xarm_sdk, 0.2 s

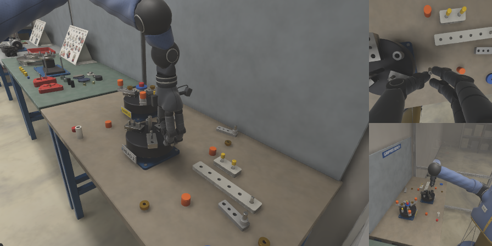R 438 -731 144, 0 -7 -100, -63 -77 5, 0, tips 0 -12 177, 15 11 178, -15 8 177. Base. Camera -135 -968 540, 83 27 -48, 34 -94 5
arm.set_servo_cartesian([437.7, -730.9, 143.8, 176.9, -2.3, -39.3])
arm.set_gripper_position(0)
arm.move_thumb(0.0, -11.6, 176.5)
arm.move_index(15.2, 11.5, 178.3)
arm.move_middle(-15.2, 8.0, 176.9)
base.move(0.0, 0.0, 0.0)

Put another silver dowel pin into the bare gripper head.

arm.set_servo_cartesian([440.1, -687.0, 149.3, 176.5, -2.2, -19.2])
arm.move_thumb(0.0, -8.7, 175.3)
arm.move_index(15.2, 5.8, 176.3)
arm.move_middle(-15.2, 8.8, 176.9)
base.move(0.1, 0.0, 0.0)
